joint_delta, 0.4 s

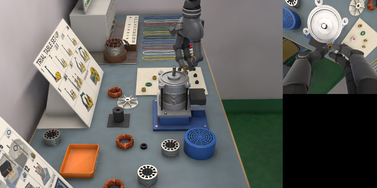R joints 131 43 -127 125 -69 18 -153, 634 -253 192, 2 -3 -100, 75 -66 3, 4, tips 0 -15 176, 15 16 178, -15 7 177. Torso joints 663. Base. Camera 383 782 727, 33 -78 -53, -93 -37 -3

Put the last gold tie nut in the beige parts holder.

R520499499479486527563496t500505498i500492497m500498500 B500500500
